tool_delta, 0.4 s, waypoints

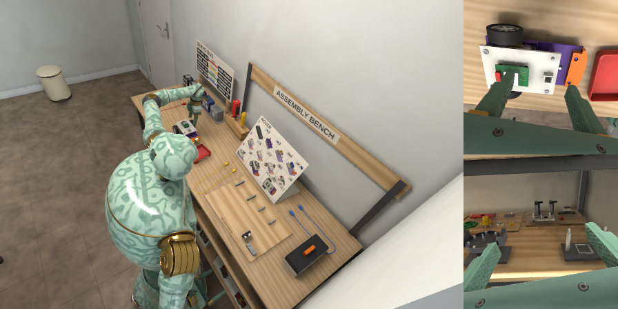R 46 1299 353, 83 7 55, 55 -19 -81, 110. L -153 1037 1221, -15 99 -8, 45 0 -90, 66. Base. Camera 2033, 7 74 67, 100 -9 0

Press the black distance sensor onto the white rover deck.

R500500500 L539641478511524530494 B500500500
